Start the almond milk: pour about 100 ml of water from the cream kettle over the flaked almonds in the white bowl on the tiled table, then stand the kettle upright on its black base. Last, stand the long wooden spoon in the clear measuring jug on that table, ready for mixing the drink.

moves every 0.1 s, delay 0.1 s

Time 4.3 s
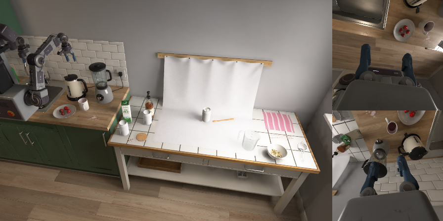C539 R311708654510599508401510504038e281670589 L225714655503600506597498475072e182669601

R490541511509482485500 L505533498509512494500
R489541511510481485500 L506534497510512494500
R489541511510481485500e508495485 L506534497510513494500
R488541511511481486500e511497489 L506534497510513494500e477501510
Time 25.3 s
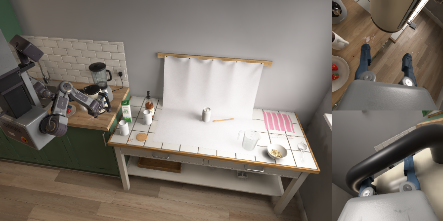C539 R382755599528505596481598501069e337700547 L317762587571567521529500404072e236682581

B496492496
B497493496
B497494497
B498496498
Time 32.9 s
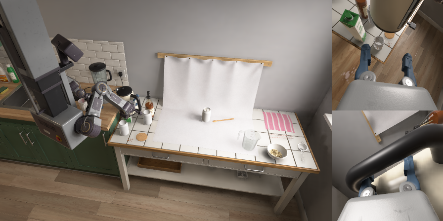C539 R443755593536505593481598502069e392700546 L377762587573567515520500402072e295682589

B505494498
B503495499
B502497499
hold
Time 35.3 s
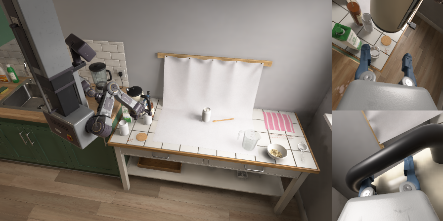C539 R462755592539505592481598503069e410700546 L396762587573567513517500401072e314682591

B501499500
B502497500
B503496499
B504495498
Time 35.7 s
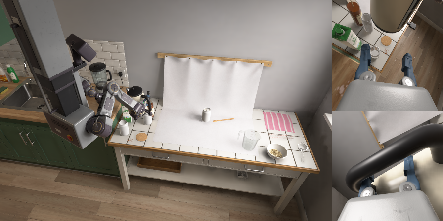C539 R463755592539505592481598503069e411700546 L397762587573567513517500401072e316682592

B505494498
B505492498
B506492498
B506492498
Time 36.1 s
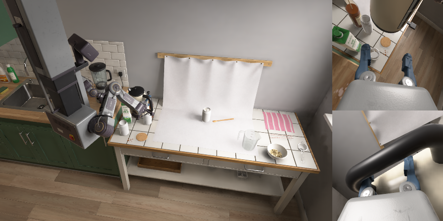C539 R466755592539505592481598503069e415700546 L401762587573567512517500401072e320682592

B507492498
B506491498
B506491498
B506492498
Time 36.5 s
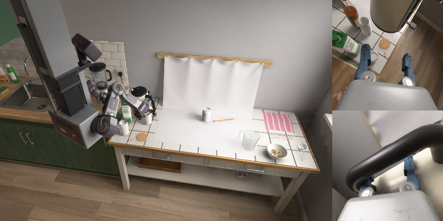C539 R471755591540505592481598503069e420700546 L406762587573567512516500401072e325682593

B506493498
B505494498
B504495498
B503496499
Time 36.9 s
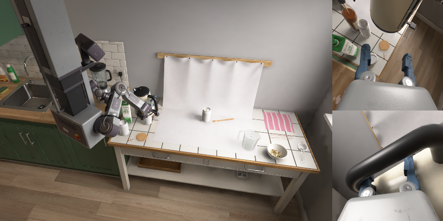C539 R476755591541505591482598503069e423700546 L410762587573567512515500401072e328682593

B502497499
hold
B500499500
B501498500
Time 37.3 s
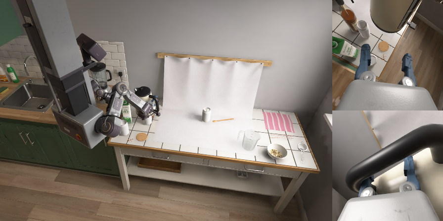C539 R477755591541505591482598503069e424700546 L411762587573567511515500401072e330682593

B502497499
B503496499
B504495499
B505494498
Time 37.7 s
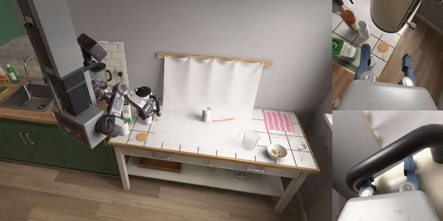C539 R479755591541505591481598503069e426700546 L413762587573567511515500401072e332682593

B505493498
B506492498
B506491498
B507491498
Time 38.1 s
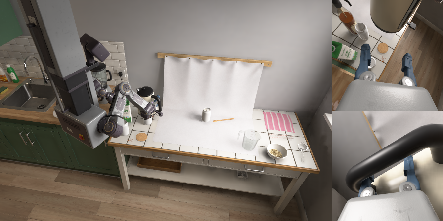C539 R482755590541505591481598503069e429700546 L416762587573567511515500401072e335682594

B506491498
B506492498
B506493497
B506493498
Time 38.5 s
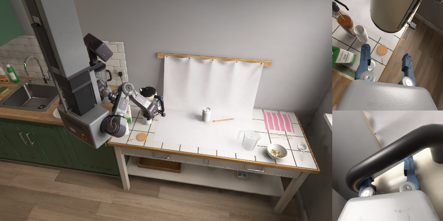C539 R487755590542505591482598504069e434700545 L421762587573567510514500401072e340682594

B505494498
B504494499
B503496499
B502497499
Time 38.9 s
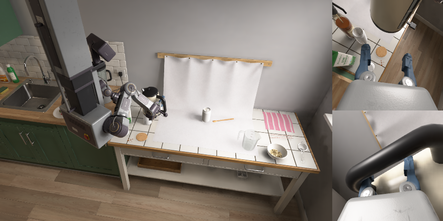C539 R491755589542505590482598504069e438700545 L425762587573567510513500401072e344682594

hold
hold
B501499500
B502497500
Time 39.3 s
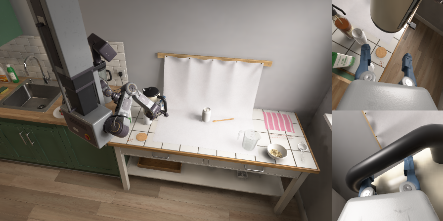C539 R492755589543505590482598504069e439700545 L426762587573567510513500401072e345682594

B503496499
B504495498
B505494498
B505492498
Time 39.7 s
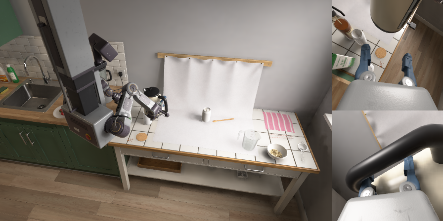C539 R494755589543505590481598504069e441700545 L428762587573567510513500401072e348682595

B506492498
B506491498
B506491498
B506491498
